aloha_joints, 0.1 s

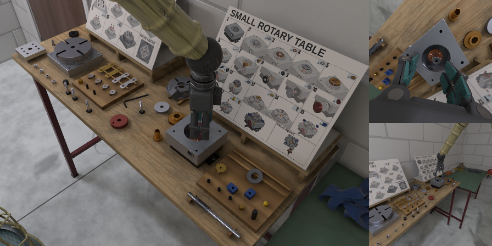R joints 140 20 -20 97 -3 -39 34, 709 -557 975, 1 -1 -100, 86 52 1, 61. Torso joints 655. Base. Camera 181 -946 1650, 53 45 -71, 65 -76 0
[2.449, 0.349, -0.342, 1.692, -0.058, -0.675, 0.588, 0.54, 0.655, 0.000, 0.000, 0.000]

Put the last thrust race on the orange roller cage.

[2.471, 0.396, -0.344, 1.681, -0.122, -0.659, 0.473, 0.53, 0.655, 0.000, 0.000, 0.000]
